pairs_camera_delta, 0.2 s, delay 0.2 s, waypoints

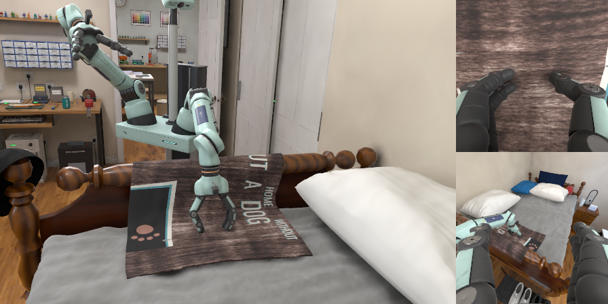R -431 -344 1175, 61 61 -50, -73 19 -66, 152, tips 0 -92 177, 15 91 178, -15 91 178. L -49 250 1165, 5 99 15, -96 9 -27, 65, tips 0 44 177, 15 -43 179, -15 -43 178. Camera 1526, 5 -95 -32

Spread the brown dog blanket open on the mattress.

R: position x=+0 y=+0 z=+0 rotation rx=-0.1 ry=+0.6 rz=+0.2 thumb thumb_x=+0 thumb_y=+0 thumb_z=+0 index index_x=+0 index_y=-1 index_z=+0 middle middle_x=+0 middle_y=+0 middle_z=+0 | L: position x=+18 y=+17 z=-44 rotation rx=-10.3 ry=+2.2 rz=-4.4 grip=+1 thumb thumb_x=+0 thumb_y=+0 thumb_z=-1 index index_x=+0 index_y=+0 index_z=-1 middle middle_x=+0 middle_y=+0 middle_z=+0
